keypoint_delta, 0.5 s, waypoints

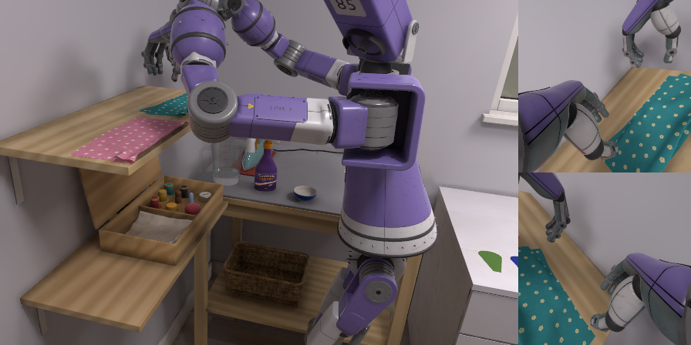R -207 209 1268, -13 99 -2, -98 -13 -15, 44, tips 15 18 125, 21 76 125, 4 77 126, -12 77 122. L -225 208 1096, -11 99 8, 79 13 -60, 44, tips 15 -17 124, 21 -77 125, 4 -77 125, -12 -77 122. Base. Camera 676, 2 40 92, 100 -6 0

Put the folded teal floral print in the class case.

R473515468518496528543507454t500499500i500502500m500501500r500501500 L538515534484497464542507517t500501500i500499500m500499500r500499500 B500500500
